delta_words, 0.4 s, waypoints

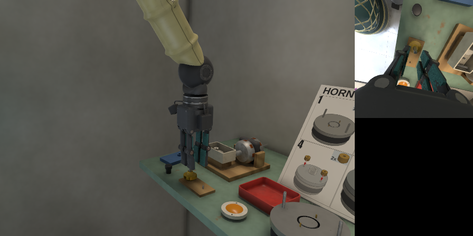R 46 290 672, 0 100 0, 85 0 53, 28. Camera 367, 0 26 97, 100 0 0

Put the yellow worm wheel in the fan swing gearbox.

R left 2 down 22 tipaway 0 close 28
